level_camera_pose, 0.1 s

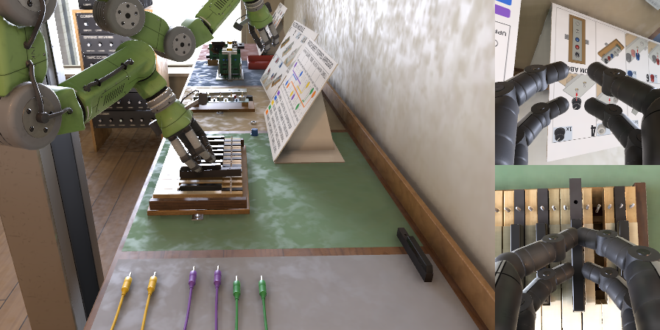R -98 400 892, 51 86 1, 2 0 -100, 0, tips 19 -4 144, 18 5 145, -18 10 147, -18 -10 146. L 65 247 1519, 28 85 45, -51 -26 82, 15, tips 19 16 146, 18 -16 146, -18 -16 146, -18 15 146. Base. Camera 486, 0 42 91, 100 0 0
R476600473551586501502500400000t500500500i500500500m500500500r500500500 L516562630528585545449474582015t500500500i500500500m500500500r500500500 B500500500

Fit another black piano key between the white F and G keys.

R476601473t500525482i500463471m500457468r500543468 Lt500499500i500501500m500501500
